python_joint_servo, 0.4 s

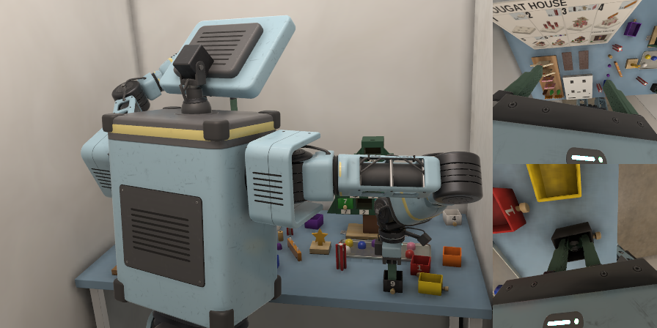R joints 96 68 -123 117 -108 60 -53, 325 -355 23, 0 0 -100, -95 -30 0, 26. L joints 119 44 -88 81 -76 109 -140, 480 296 414, 0 0 -100, 0 -100 0, 110. Torso joints 520. Base. Camera -937 -794 765, 78 55 -28, 55 -83 -8
right.servo_j([1.669, 1.188, -2.150, 2.050, -1.880, 1.050, -0.930])
right.gripper.move(0.026)
left.servo_j([2.084, 0.764, -1.539, 1.421, -1.323, 1.911, -2.435])
left.gripper.move(0.110)
torso.move(0.520)
base.move(0.000, 0.000, 0.000)

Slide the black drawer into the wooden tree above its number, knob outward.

right.servo_j([1.676, 1.193, -2.147, 2.056, -1.876, 1.059, -0.932])
right.gripper.move(0.030)
